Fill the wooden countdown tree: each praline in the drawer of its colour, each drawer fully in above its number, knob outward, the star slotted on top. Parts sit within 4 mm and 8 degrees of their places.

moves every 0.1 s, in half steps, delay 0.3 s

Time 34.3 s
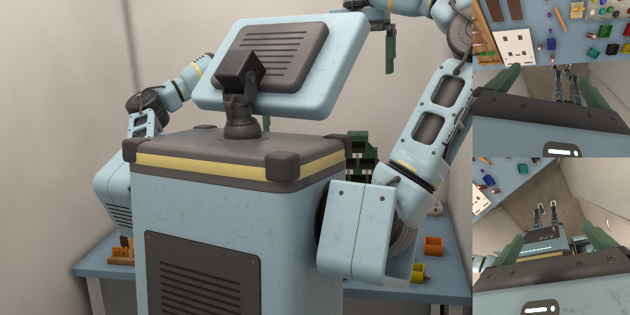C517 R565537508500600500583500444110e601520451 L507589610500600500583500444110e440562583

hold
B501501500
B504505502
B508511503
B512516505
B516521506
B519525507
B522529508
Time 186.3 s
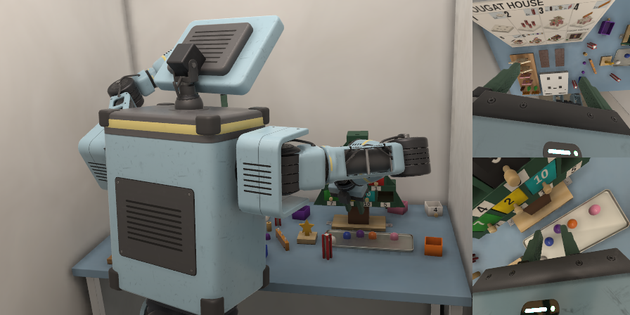C517 R589667630531588537576501435034e601595542 L475589691500600500583500444110e408562665

R514516483496534504500
R517518488496534504500
R517518494496532504500
R514516500497532506500
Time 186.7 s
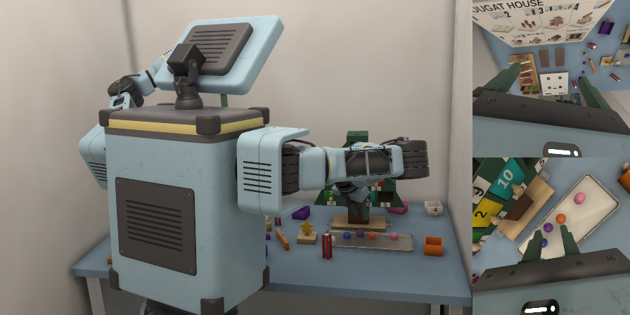C517 R593670625536590526557501418034e601597543 L475589691500600500583500444110e408562665

R514516502497534506500
R513516504497534506500
R510516504497530506500
R510514504499528507500
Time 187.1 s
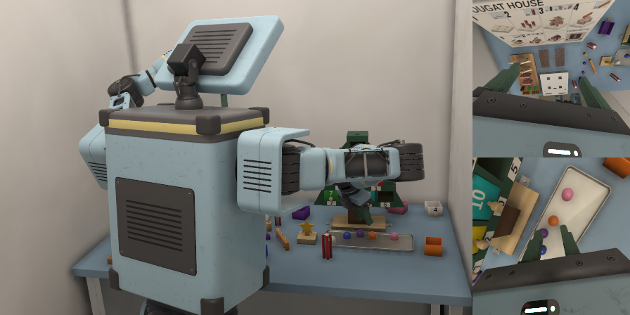C517 R596674624537592514534501406034e599600547 L475589691500600500583500444110e408562665

R510512501499524504500
R509510503500520503500
R506508503500514503500
R504504501500510503500
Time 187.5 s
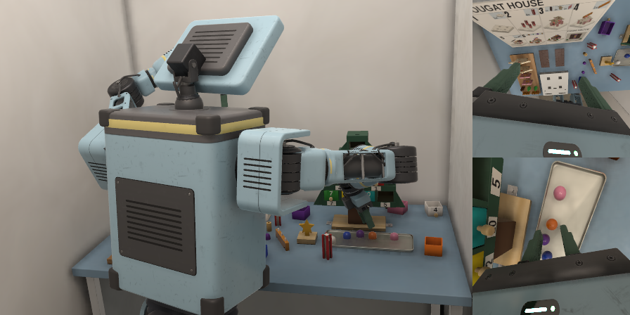C517 R598677625535594505513500401034e597602551 L475589691500600500583500444110e408562665

hold
R500500500500502500500
hold
hold
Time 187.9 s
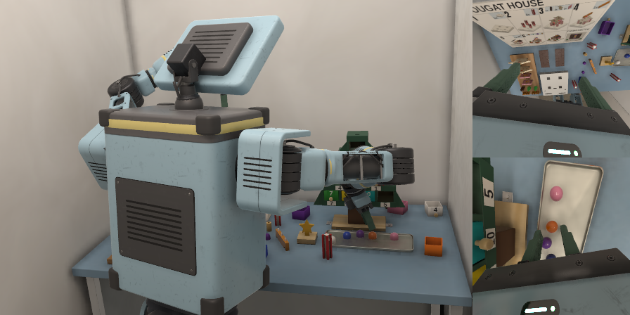C517 R599678625534594502505501400034e596603552 L475589691500600500583500444110e408562665

R503510500
R504520501
R506524500
R504522501
R506522500
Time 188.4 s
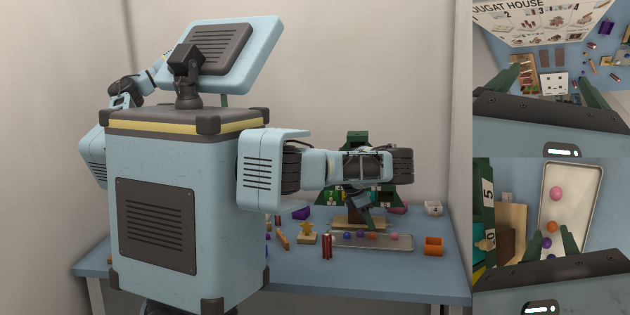C517 R600679625534594502505500400034e596604552 L475589691500600500583500444110e408562665

R506522500
R504522501
R501518501
R500510500
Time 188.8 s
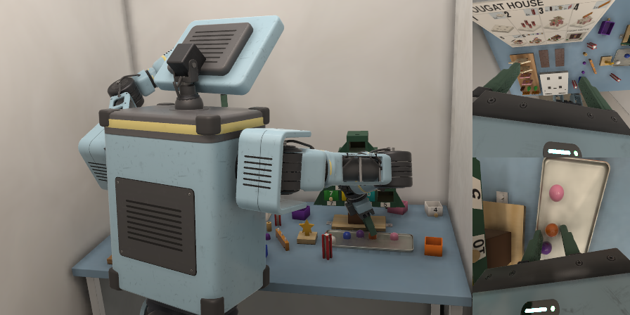C517 R601684625534594502505500400034e595607553 L475589691500600500583500444110e408562665

hold
hold
R501500501499500499497
hold
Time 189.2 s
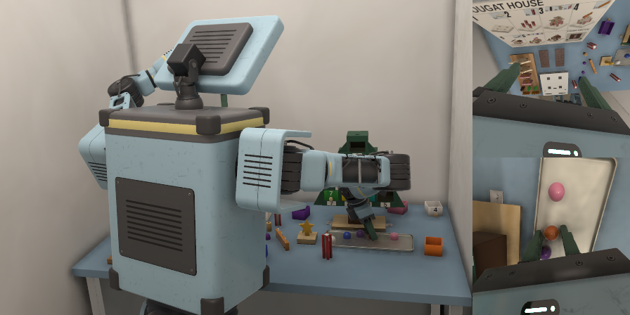C517 R601687626534594502505500400034e594608553 L475589691500600500583500444110e408562665

R500498500500500500497
hold
R500500500500500500497
hold
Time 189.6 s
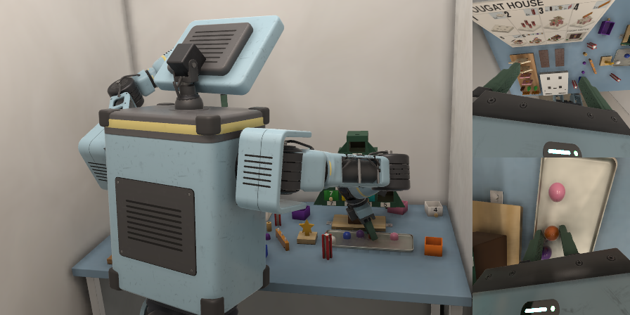C517 R601687626534594502505500400028e594608553 L475589691500600500583500444110e408562665

R500500500500500500497
hold
hold
hold
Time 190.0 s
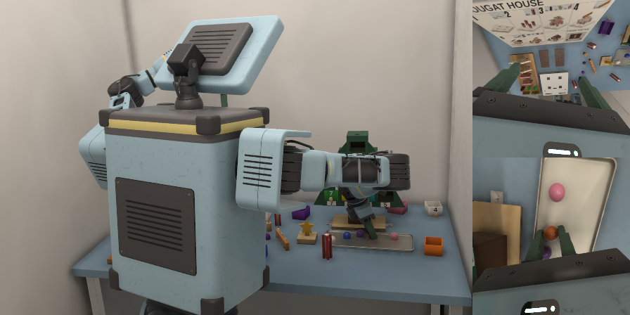C517 R601687626534594502505500400026e594608553 L475589691500600500583500444110e408562665

R500486500
R500470500
R503454500
R506448497
R522452485500506500500
R539466471500514503500
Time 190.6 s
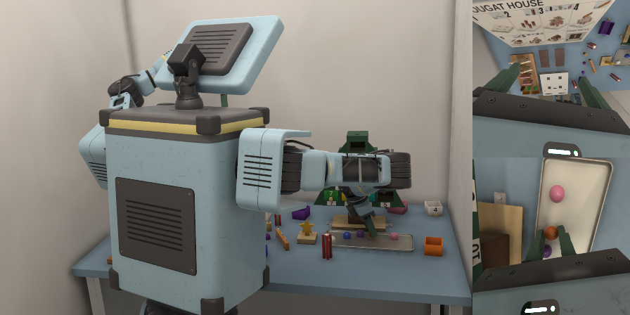C517 R601683626534594502505500400026e595605552 L475589691500600500583500444110e408562665

R557484454500520503500e522482463
R566494447500522503500
R575500444500524503500
R578498444500524503500
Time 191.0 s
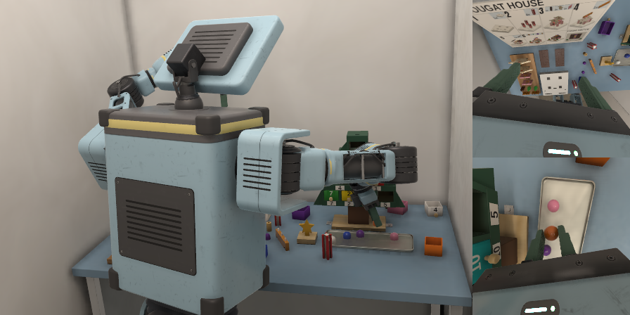C517 R607674621533594500498500400026e599600546 L475589691500600500583500444110e408562665

R573500446500522503500
R571500448500522503500
R564500453500520503500
R555502459500518503500
